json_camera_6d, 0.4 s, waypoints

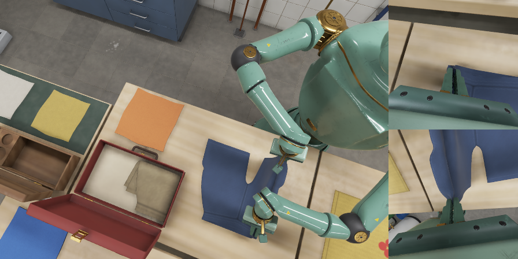R 338 106 915, 20 36 91, -91 -27 31, 4. L 226 387 917, -3 75 66, -92 -29 28, 6. Base. Camera 1060, 0 -29 -96
{"right": {"position": [0.338, 0.106, 0.915], "rotation": [-0.358, 0.892, -0.276, -0.912, -0.271, 0.309], "gripper": 0.004}, "left": {"position": [0.226, 0.387, 0.917], "rotation": [-0.399, 0.598, -0.696, -0.917, -0.287, 0.279], "gripper": 0.006}, "base": [0.000, 0.000, 0.000]}

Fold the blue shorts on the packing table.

{"right": {"position": [0.325, 0.100, 0.913], "rotation": [-0.358, 0.893, -0.274, -0.908, -0.264, 0.326], "gripper": 0.004}, "left": {"position": [0.222, 0.386, 0.915], "rotation": [-0.409, 0.594, -0.692, -0.912, -0.280, 0.299], "gripper": 0.005}, "base": [0.000, 0.000, -0.001]}
